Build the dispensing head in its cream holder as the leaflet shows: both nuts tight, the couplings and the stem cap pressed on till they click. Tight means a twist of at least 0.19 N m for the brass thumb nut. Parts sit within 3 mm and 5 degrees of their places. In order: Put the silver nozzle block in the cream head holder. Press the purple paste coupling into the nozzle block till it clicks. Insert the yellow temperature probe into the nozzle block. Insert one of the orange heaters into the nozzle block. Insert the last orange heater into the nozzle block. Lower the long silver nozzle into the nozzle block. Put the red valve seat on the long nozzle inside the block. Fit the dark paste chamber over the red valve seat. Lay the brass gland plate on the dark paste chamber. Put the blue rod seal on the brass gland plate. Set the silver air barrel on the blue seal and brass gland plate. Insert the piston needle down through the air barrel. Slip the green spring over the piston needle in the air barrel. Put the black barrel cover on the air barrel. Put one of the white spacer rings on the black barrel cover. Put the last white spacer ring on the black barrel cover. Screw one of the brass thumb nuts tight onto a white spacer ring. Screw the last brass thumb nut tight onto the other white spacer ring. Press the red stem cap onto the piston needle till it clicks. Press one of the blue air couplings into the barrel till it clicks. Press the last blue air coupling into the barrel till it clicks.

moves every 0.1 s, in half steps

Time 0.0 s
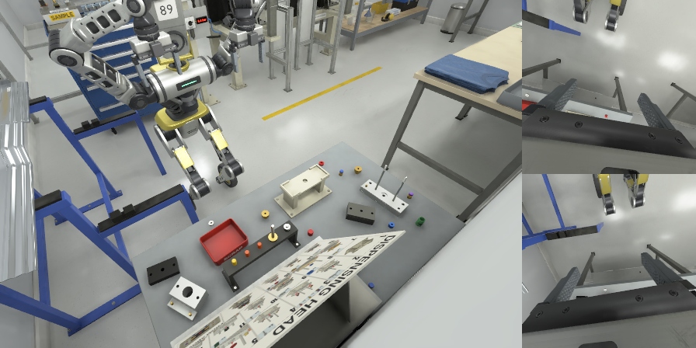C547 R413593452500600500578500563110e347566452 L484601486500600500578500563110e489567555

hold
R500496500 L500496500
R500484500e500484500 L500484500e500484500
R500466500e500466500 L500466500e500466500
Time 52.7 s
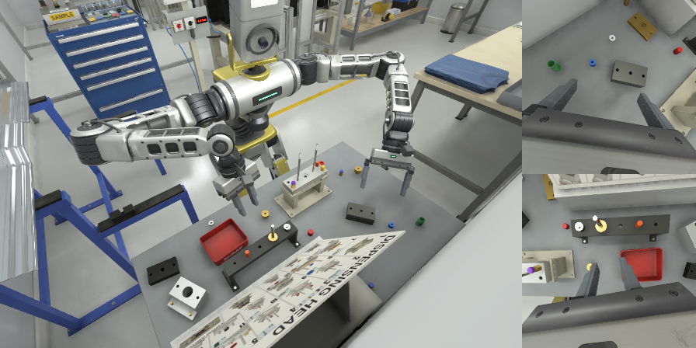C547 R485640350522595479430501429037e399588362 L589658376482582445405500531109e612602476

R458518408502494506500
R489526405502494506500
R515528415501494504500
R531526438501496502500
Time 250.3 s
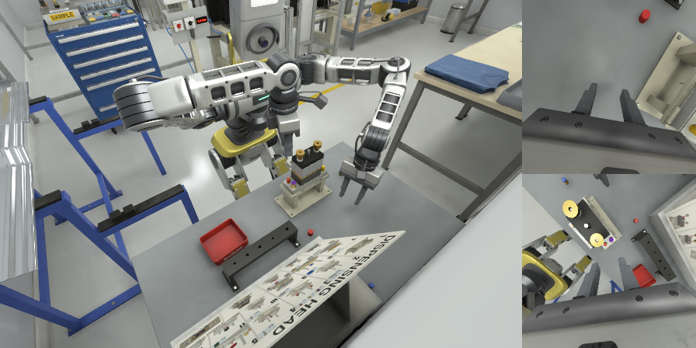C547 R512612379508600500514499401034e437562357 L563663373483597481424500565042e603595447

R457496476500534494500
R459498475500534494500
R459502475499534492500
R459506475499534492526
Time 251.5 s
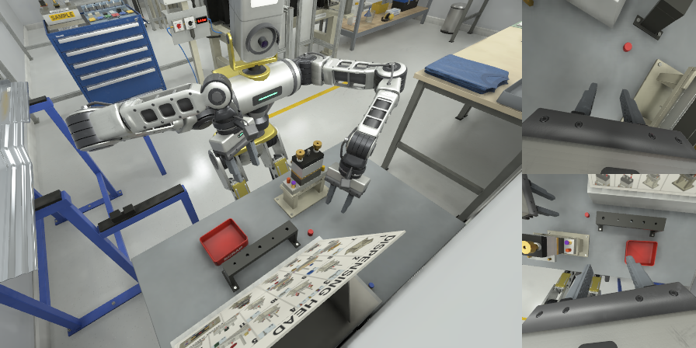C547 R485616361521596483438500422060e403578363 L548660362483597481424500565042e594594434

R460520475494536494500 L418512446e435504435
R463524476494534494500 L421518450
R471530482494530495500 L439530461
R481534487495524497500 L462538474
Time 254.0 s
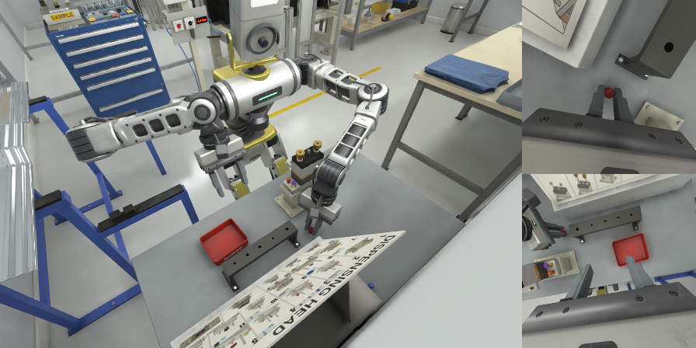C547 R476624355519594472417500444060e395589366 L530672350483596480424500566017e579600419

L516412516
L519404519
L519402519
L517402520
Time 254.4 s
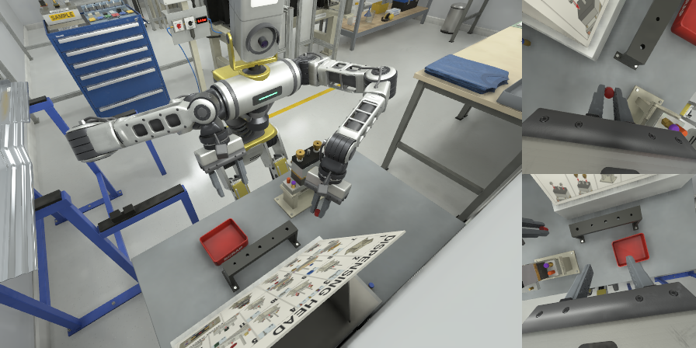C547 R476624355519594472417500444060e395589366 L534651354483596480424500565017e584590425

L517404522
L517404522
L516404524
L510410539e508448533
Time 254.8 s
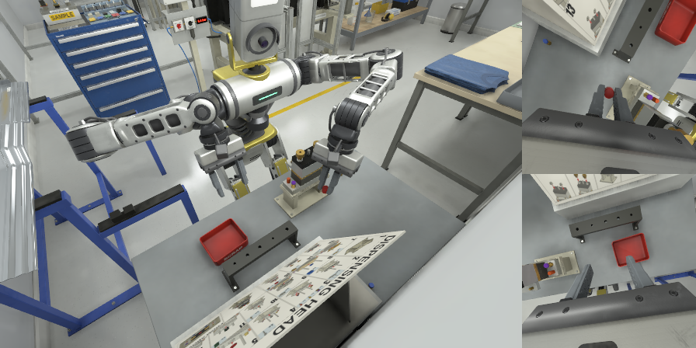C547 R476624355519594472417500444060e395589366 L537630359483596480424500565017e586580430

L503422556e515454541
L492446574e523466545
L482470588e526474548
L475488592
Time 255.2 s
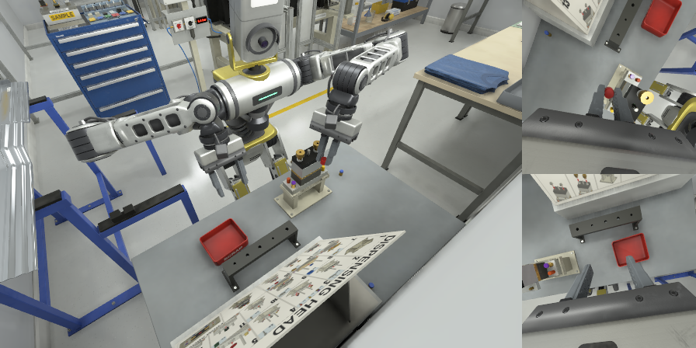C547 R476624355519594472417500444060e395589366 L536617374483596480424501565017e591572440

L473496588
L478500570
L485502547
L492502521
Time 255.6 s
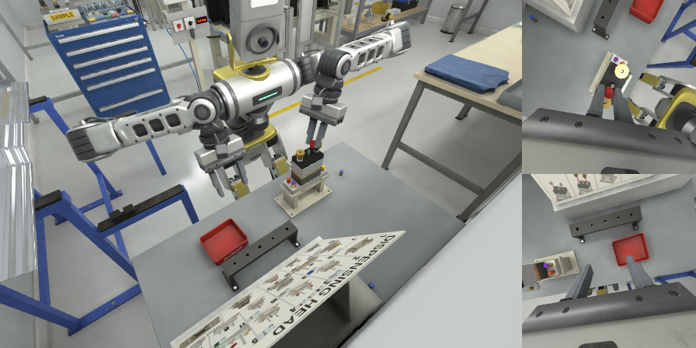C547 R476624355519594472417500444060e395589366 L531617389483596480424501565017e594570448

hold
hold
L500500500
L497500499
L494502494
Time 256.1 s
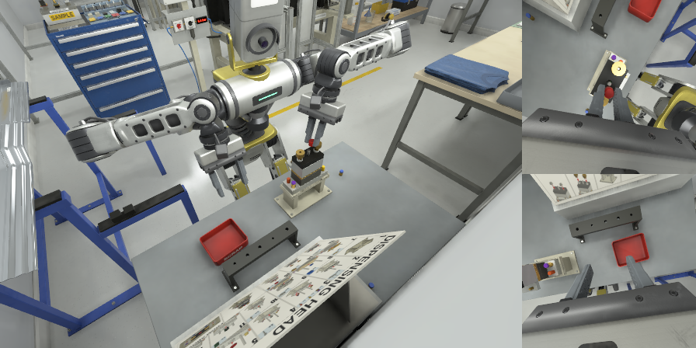C547 R476624355519594472417500444060e395589366 L531617390483597480424500565017e594570448

L489506487
L490508488
L494508494
L499510498
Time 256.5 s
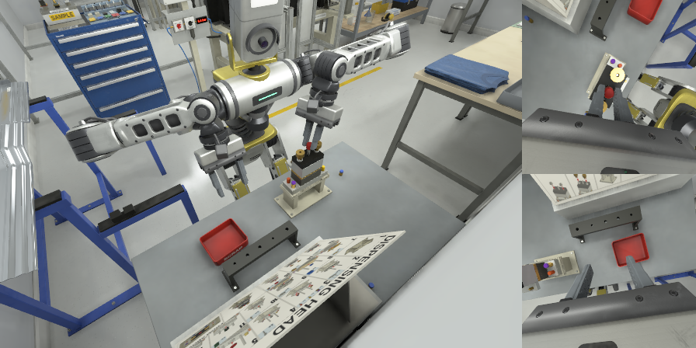C547 R476624355519594472417500444060e395589366 L529618388483597480424500566017e593570445

L500510500
L500510500
L500510500
L500510500
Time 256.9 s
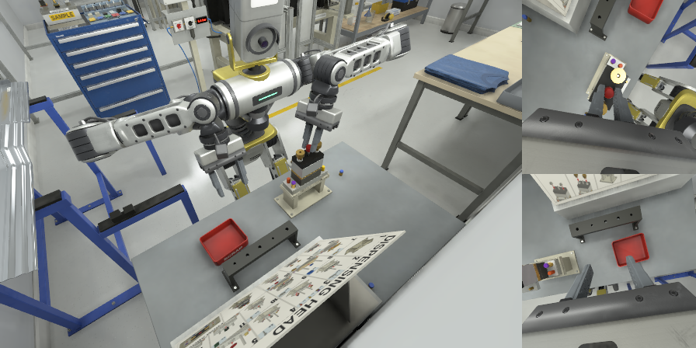C547 R476624355519594472417500444060e395589366 L529621388483596480424500565017e593571445

L500508500
L500506500
hold
hold
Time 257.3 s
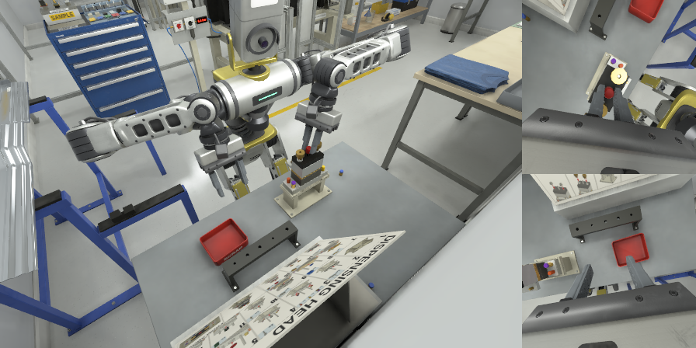C547 R476624355519594472417500444060e395589366 L529622388483596480424500565017e593571445

hold
L500504500
L500510500
L499514498
L499518498
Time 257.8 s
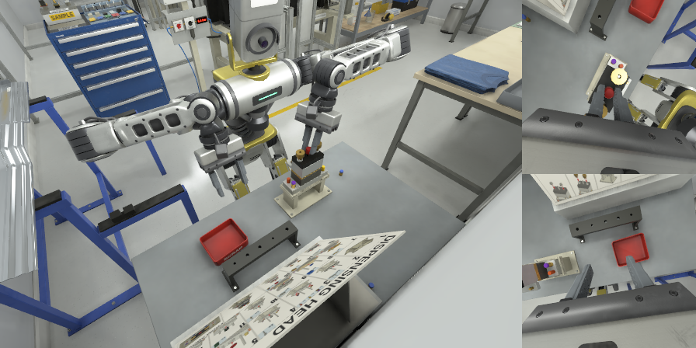C547 R476624355519594472417500444060e395589366 L529622387483596479424501565017e594572445

L500518500
L500516500
L500510500
L501504502
L501498502
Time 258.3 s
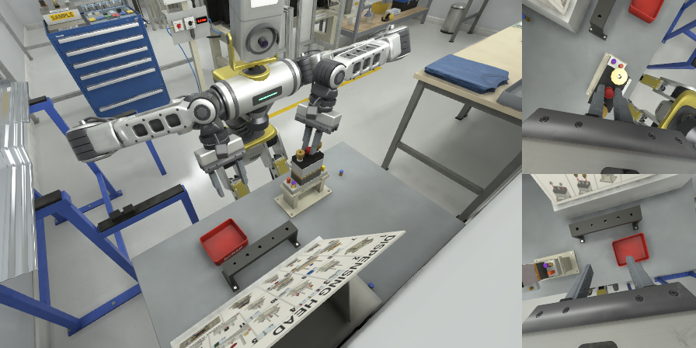C547 R476624355519594472417500444060e395589366 L529622387483596480424500565017e594572445

L500492500
L500492500
hold
hold
L500498500
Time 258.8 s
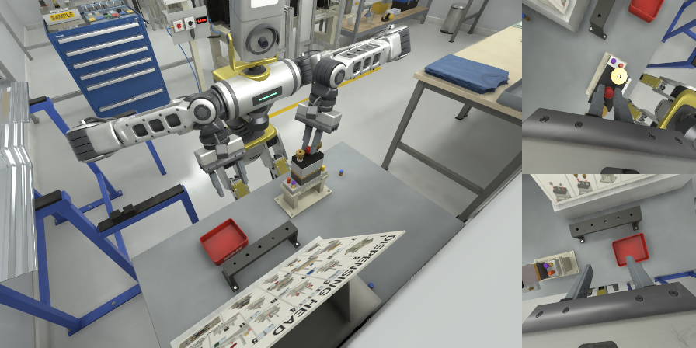C547 R476624355519594472417500444060e395589366 L529622388483597480424500566017e593572445

L500502500500500500511
hold
L500502500500500500500
hold
L501498502
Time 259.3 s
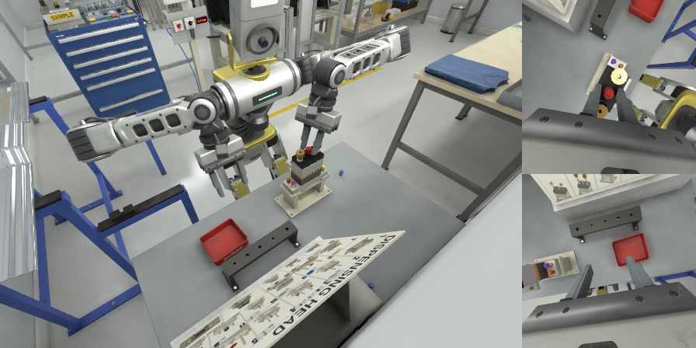C547 R476624355519594472417500444060e395589366 L529622387483596480424500566028e593572445

L501482502
L506462506500498500500
L530456528500488500500
L554466552500476500500e531484572
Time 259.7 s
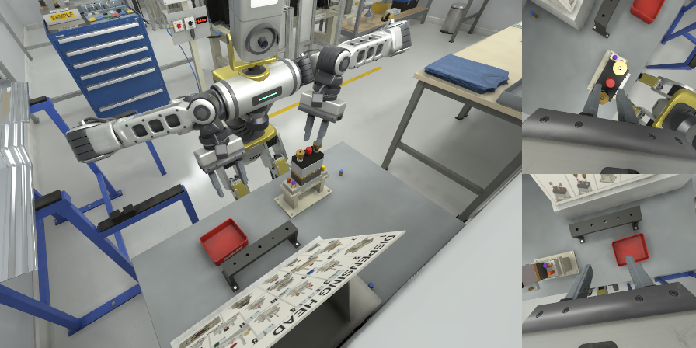C547 R476624355519594472417501444060e395589366 L533615392484596479421500561028e595570448

L569500560500470500500e540498586
L572536555500470500500
L568566541502474499500
L560582531502478499510
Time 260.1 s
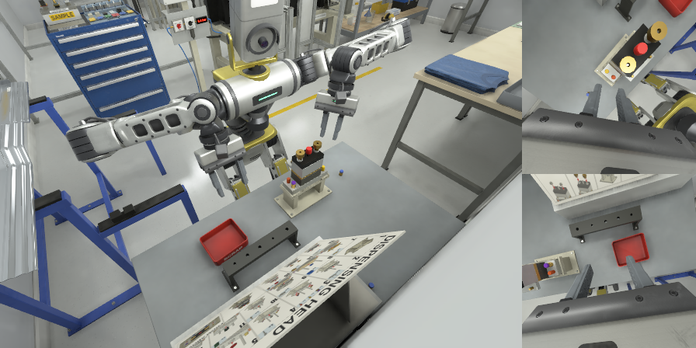C547 R476624355519594472417501444060e395589366 L547624402489596476410500543028e603573466

L555592527502480499500
L554592525500482500500
L553592523500482500500
L553592523500482500500e516546545
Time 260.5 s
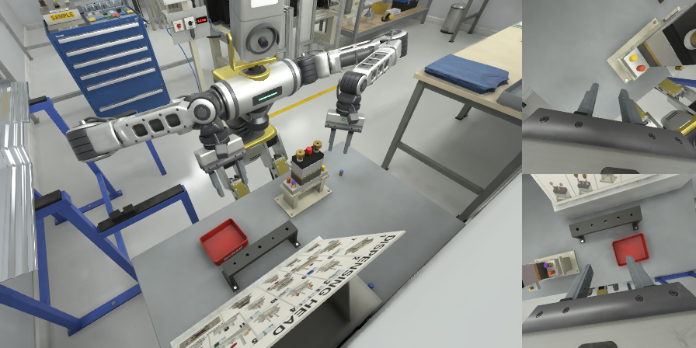C547 R476624355519594472417501444060e395589366 L557641407491596475405500532038e609585475

L552594523500482500500
L547592521500484500500
L535586516500488500500
L522570510499492498500
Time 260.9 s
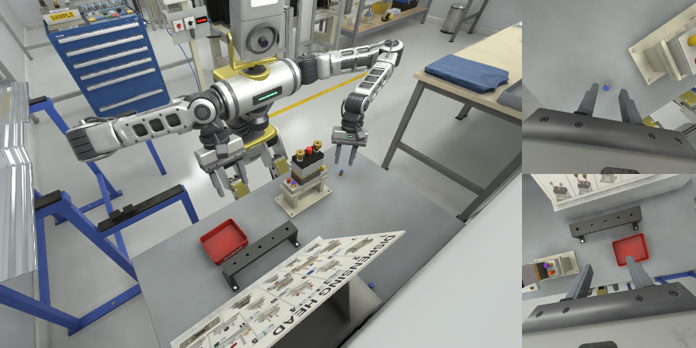C547 R476624355519594472417500444060e395589366 L567663412494596474402499520038e611595484

L510540505
L503514501
hold
hold
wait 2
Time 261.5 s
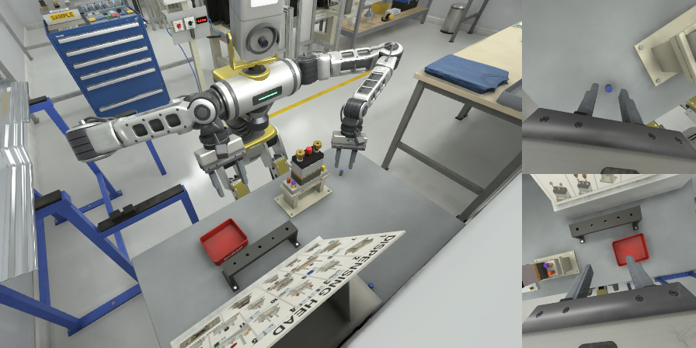C547 R476624355519594472417500444060e395589366 L568666412495596474402500519038e611597484

L500518500
L499538503
L499544503e501512491
L499536503
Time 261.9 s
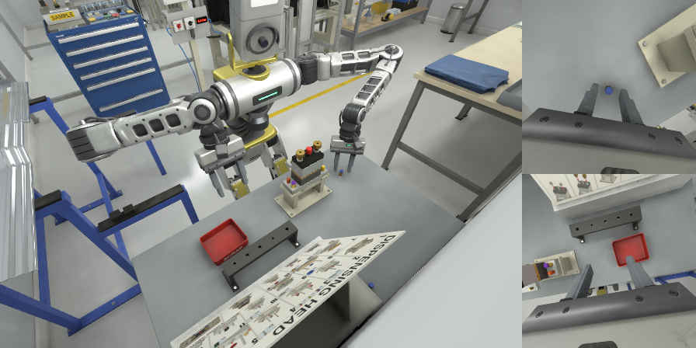C547 R476624355519594472417500444060e395589366 L568672413495597474402500519038e612599483

L500520500
L500508500
hold
hold
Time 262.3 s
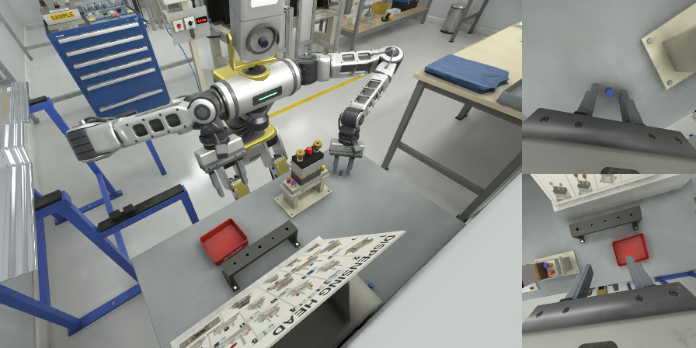C547 R476624355519594472417500444060e395589366 L568675413495596474402500519038e612600482

L500500500500500500462
hold
hold
hold
L500496500
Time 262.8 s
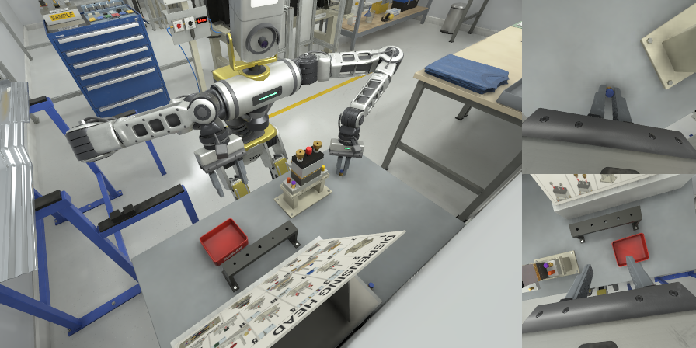C547 R476624355519594472417500444060e395589366 L568675413495596474402500519013e612600482

L500472500500496500500
L500444500500494500500
L497418499502490499500
L489404499502486499500
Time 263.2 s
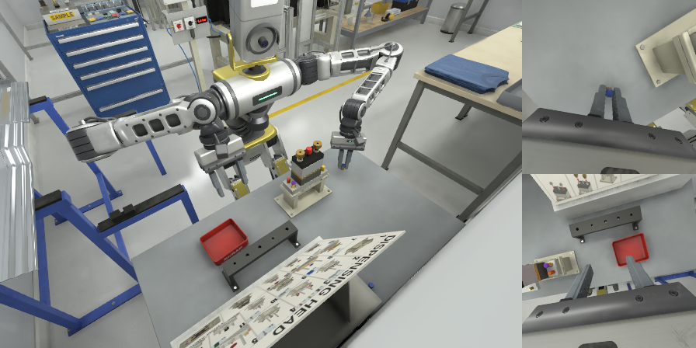C547 R476624355519594472417500444060e395589366 L568664413496597474401500515013e611596484

L469402501500480500500e491448484
L447412504500476500500e488440464
L424430505500472500500e481438435
L409448504501470502500e470434413
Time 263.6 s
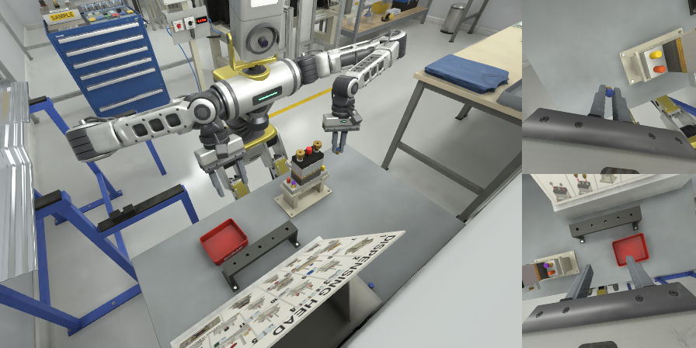C547 R476624355519594472417500444060e395589365 L560647413500596474400501500013e609584476

L403460506501468502500
L401462504501468502500
L399464505501468502500
L405464499500466500500
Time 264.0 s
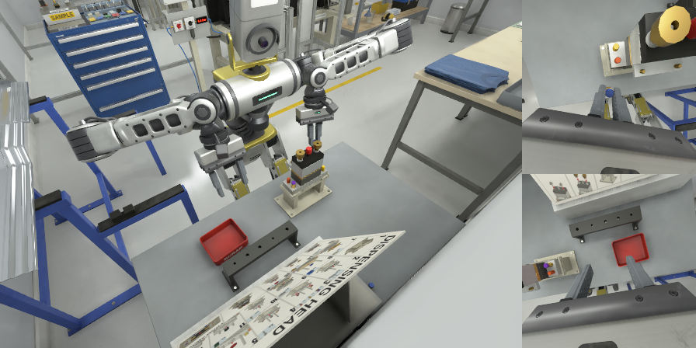C547 R476624355519594472417500444060e395589365 L536637414507597475403500475013e597569455

L427470483500464500500
L455476464501464502500
L492484448501466502500
L516492445501472502500
